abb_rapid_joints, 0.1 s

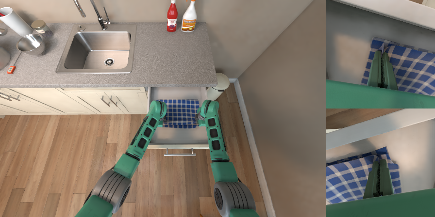R joints 1 -1 32 51 147 104 56, 468 -246 27, -6 0 -100, -100 0 6, 3. L joints -24 12 24 44 150 101 82, 465 26 27, -6 0 -100, 100 0 -6, 3. Torso joints 483. Base. Head 0 69. Camera 256 0 849, 36 0 -93, 0 -100 0
T_ROB_R: MoveAbsJ [1.1,-0.6,31.8,51.4,147.2,104.0,56.2], vmax, fine, tool0;
T_ROB_R: g_MoveTo 2.7;
T_ROB_L: MoveAbsJ [-23.6,11.6,24.4,44.5,150.3,100.7,82.3], vmax, fine, tool0;
T_ROB_L: g_MoveTo 2.7;
Set_torso [482.5];
Set_base [0.0,0.0,0.0];
Set_head [-0.1,68.8];

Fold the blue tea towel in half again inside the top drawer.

T_ROB_R: MoveAbsJ [1.1,-1.0,31.9,51.5,147.0,104.4,56.0], vmax, fine, tool0;
T_ROB_R: g_MoveTo 29.8;
T_ROB_L: MoveAbsJ [-23.7,11.0,24.6,44.7,150.3,101.3,82.1], vmax, fine, tool0;
T_ROB_L: g_MoveTo 29.7;
Set_base [0.1,0.0,0.0];
